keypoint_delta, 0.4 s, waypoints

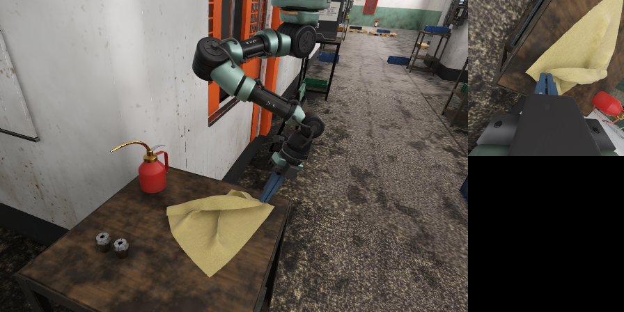R 113 496 613, -39 91 -10, -89 -41 -22, 2. Camera 1412, 3 51 86, 100 -5 0

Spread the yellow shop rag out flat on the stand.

R502504500500500501492496499
